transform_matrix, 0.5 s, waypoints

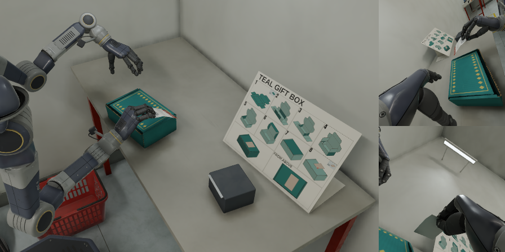R 534 -55 965, 97 0 -23, 23 0 97, 0, tips 16 41 124, 21 50 126, 3 53 125, -11 56 120, -27 56 109. L 602 219 967, 10 -18 -98, -47 86 -21, 96, tips 15 15 122, 21 -105 124, 4 -109 124, -13 -110 120, -29 -108 100. Base. Camera 21 -927 1774, 47 59 -66, 78 -63 0
right matrix: 0.004 0.228 0.974 0.534 1.000 -0.003 -0.003 -0.055 0.003 0.974 -0.228 0.965; gripper: 0.000; thumb: 0.016 0.041 0.124; index: 0.021 0.050 0.126; middle: 0.003 0.053 0.125; ring: -0.011 0.056 0.120; little: -0.027 0.056 0.109
left matrix: -0.880 -0.466 0.098 0.602 -0.476 0.860 -0.183 0.219 0.001 -0.207 -0.978 0.967; gripper: 0.096; thumb: 0.015 0.015 0.122; index: 0.021 -0.105 0.124; middle: 0.004 -0.109 0.124; ring: -0.013 -0.110 0.120; little: -0.029 -0.108 0.100
base: 0.000 0.000 0.000

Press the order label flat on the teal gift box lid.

right matrix: -0.039 0.212 0.976 0.535 0.999 0.012 0.037 0.005 -0.004 0.977 -0.213 0.959; thumb: 0.018 0.052 0.120; index: 0.021 0.048 0.124; middle: 0.004 0.051 0.124; ring: -0.011 0.055 0.121; little: -0.027 0.055 0.109
left index: 0.021 -0.108 0.123; ring: -0.013 -0.109 0.120
